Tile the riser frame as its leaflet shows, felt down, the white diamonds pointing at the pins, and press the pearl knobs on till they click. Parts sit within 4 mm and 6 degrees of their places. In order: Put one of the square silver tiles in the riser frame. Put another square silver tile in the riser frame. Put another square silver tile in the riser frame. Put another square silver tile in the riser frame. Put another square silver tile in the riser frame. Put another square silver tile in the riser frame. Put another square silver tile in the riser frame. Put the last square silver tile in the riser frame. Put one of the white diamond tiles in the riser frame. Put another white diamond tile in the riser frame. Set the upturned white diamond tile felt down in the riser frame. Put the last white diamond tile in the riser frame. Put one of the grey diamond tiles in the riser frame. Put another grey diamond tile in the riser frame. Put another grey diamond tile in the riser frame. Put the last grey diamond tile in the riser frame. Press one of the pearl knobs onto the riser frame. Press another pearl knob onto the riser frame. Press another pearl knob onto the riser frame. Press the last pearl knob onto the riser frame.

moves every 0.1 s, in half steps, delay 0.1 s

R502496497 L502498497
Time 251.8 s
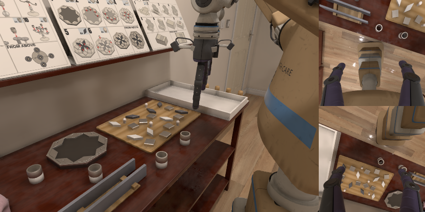C524 R549556456500600500470500404126t500426646i500574647e592465482 L528549386500600500531500595126t500575646i500426647e518473334

B500500503
B500500510
B500500520
B500500531
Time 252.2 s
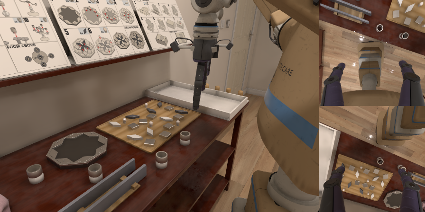C524 R546556454500600500473500404126t500426646i500574647e589465482 L527549385500600500528500596126t500575646i500426647e519473332

B500500541
B500500551
B500500558
B500500566
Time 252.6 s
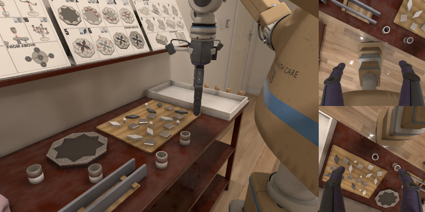C524 R533556447500600500487500401126t500426646i500574647e571465480 L524549375500600500514500599126t500575646i500426647e523473322

B500500572
B500500578
B500500580
B500500583
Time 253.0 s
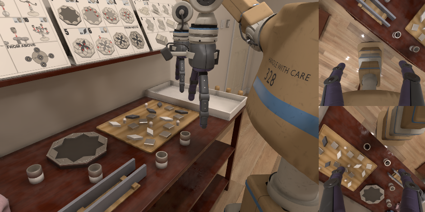C524 R517556434500600500506500400126t500426646i500574647e552465476 L522549362500600500495500600126t500575646i500426647e530473311

R503498499 B500500585
B500500583
B500500582
B500500578
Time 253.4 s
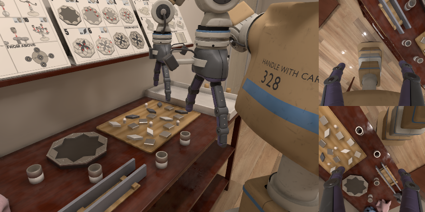C524 R499556411500600500533500406126t500426646i500574647e519465458 L523549343500600500468500595126t500575646i500426647e547473295

B500500571
B500500566
B500500560
B500500551
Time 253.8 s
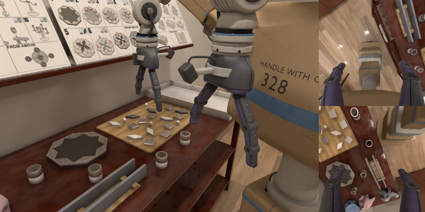C524 R491556394500600500549500413126t500426646i500574647e504465446 L527549331500600500452500588126t500575646i500426647e557473289

B500500541
B500500532
B500500521
B500500511
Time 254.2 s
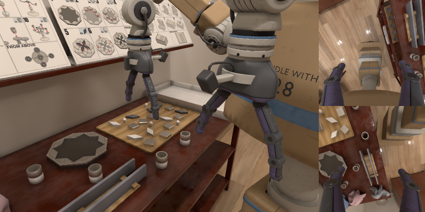C524 R488556382500600500558500419126t500426646i500574647e494465434 L531549324500600500443500582126t500575646i500426647e566473285

hold
hold
B500500500
B504496503
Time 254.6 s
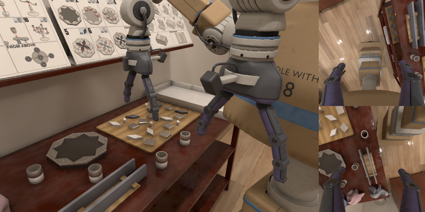C524 R488556381500600500559500419126t500426646i500574647e492465432 L531549323500600500442500581126t500575646i500426647e567473284

B513488510
B524479517
B529474521
B527475520
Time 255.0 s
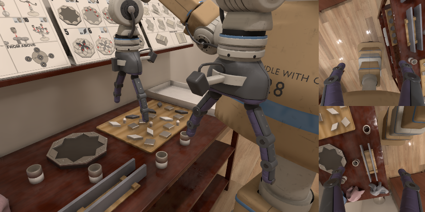C524 R476556377500600500563500422126t500426646i500574647e478465429 L522549321500600500438500579126t500575646i500426647e559473285

B519482514
hold
hold
hold
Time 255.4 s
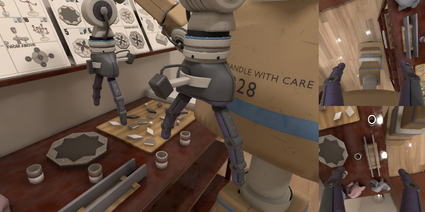C524 R468556376500600500565500424126t500426646i500574647e470465427 L515549320500600500436500577126t500575646i500426647e555473284

hold
hold
hold
hold
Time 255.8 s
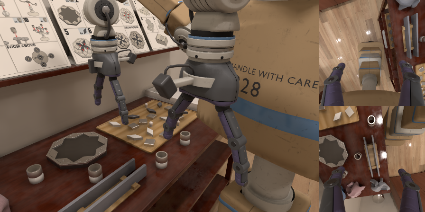C524 R468556376500600500564500424126t500426646i500574647e470465427 L516549321500600500436500577126t500575646i500426647e555473285

hold
R504500500 L504500500
R503512499e513496494 L503512499e498516503
R502528501e523500488 L503530499e496532502
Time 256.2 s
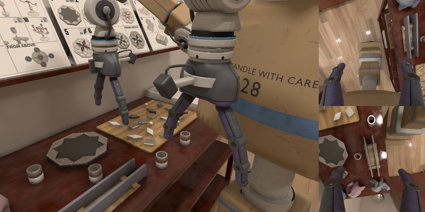C524 R469556376500600500565500424126t500426646i500574647e470465427 L516549321500600500436500577126t500575646i500426647e555473284

R503540499e524510486 L504542500e497544501
R503542499e518520489 L504544500e497546501
R503536499e518524492 L503536499e499542502
R503520502 L503520499
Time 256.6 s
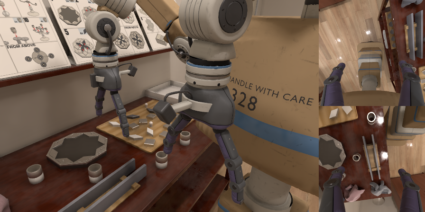C524 R469565376500600500565500424126t500426646i500574647e474467424 L516558320500600500436500577126t500575646i500426647e554481284

Re509500496
R503496499
hold
hold
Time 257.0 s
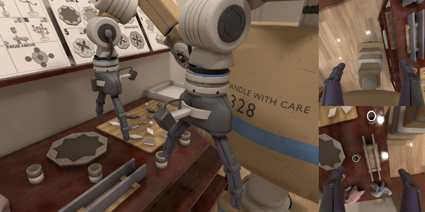C524 R469567376500600500565500424126t500426646i500574647e477468424 L516560320500600500436500577126t500575646i500426647e554484284

hold
hold
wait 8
R493508512t500502501i500496501e485518510
R480520528500502500500t500509503i500486504e471538527
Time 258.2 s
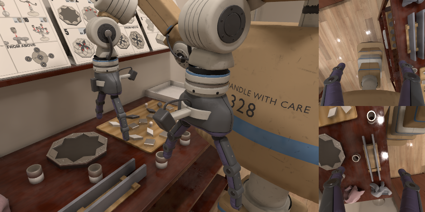C524 R469567376500600500565500424126t500426646i500574647e476469425 L516560320500600500436500577126t500575646i500426647e554484284

R467532546500512500500t500505500i500496500e463558545
R462540559500520500500t500508499i500493499
R462548571502526501500t500503500i500497500
R504496500500500500500t500512503i500480503
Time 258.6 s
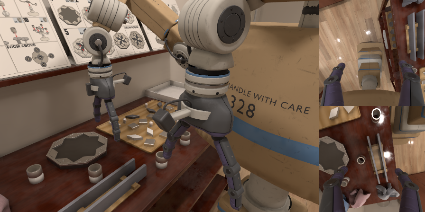C524 R462574384501600499559499419115t500433647i500565648e471478433 L516560320500600500436500577126t500575646i500426647e554484284

Rt500518503i500471502
Rt500517501
Rt500512499i500482498
Rt500513496i500485495
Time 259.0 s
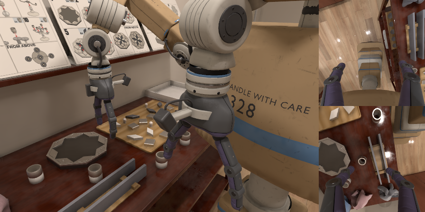C524 R463574384501600499559499419072t500451650i500539650e471478433 L516560320500600500436500577126t500575646i500426647e555484284

Rt500491497i500518497
Rt500486497i500525498
R504496498t500485499
hold
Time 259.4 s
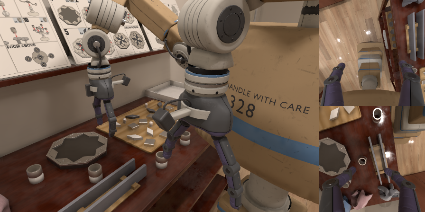C524 R462574384501600499559499419086t500446646i500549647e471478433 L516560320500600500436500577126t500575646i500426647e554484284

hold
Ri500502500
hold
Rt500504500i500497500
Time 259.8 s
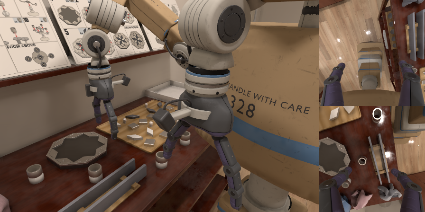C524 R462574384501600499559499419096t500443646i500556646e471478433 L516560320500600500436500577126t500575646i500426647e554484284

R500504509t500507500i500492501
R493512521t500501500i500499500
R485524538500508500500t500503500i500496500
R481536554500516500500i500496500
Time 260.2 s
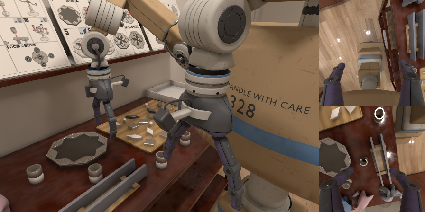C524 R461576387501600499558498419088t500447646i500552647e471479434 L516560320500600500436500577126t500575646i500426647e554484284

R482542564501522503500
R486546566501526503500t500503500i500495500
R491546568502528501500t500503500i500496500
R498546572502528501500t500503500i500496499
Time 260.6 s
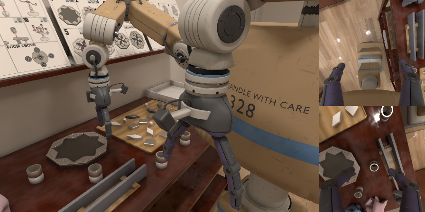C524 R457586400501600498544498410080t500450646i500547647e470489445 L516560321500600500436500577126t500575646i500426647e555484284

R508548576502528501500t500503500i500496497e523556561
R519550573501528503500t500503500i500495495e531526547
R527548570502528504500t500503500i500496495
R533546572503528502500t500504497i500496494
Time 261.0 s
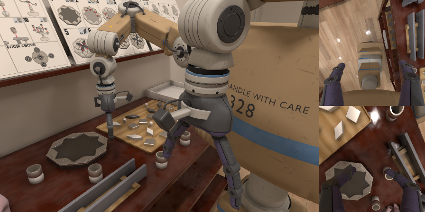C524 R459598416500600498523498403069t500455646i500540642e477499459 L516560321500600500436500577126t500575646i500426647e555484284

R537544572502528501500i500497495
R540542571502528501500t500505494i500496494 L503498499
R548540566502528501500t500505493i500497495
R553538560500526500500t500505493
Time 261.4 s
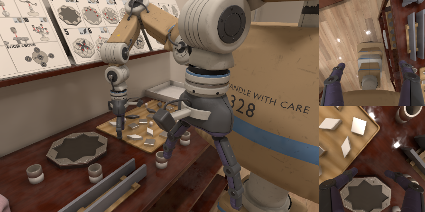C524 R467608430500600500502500400057t500461640i500535635e483495463 L516560320500600500436500577126t500575646i500426647e554484284

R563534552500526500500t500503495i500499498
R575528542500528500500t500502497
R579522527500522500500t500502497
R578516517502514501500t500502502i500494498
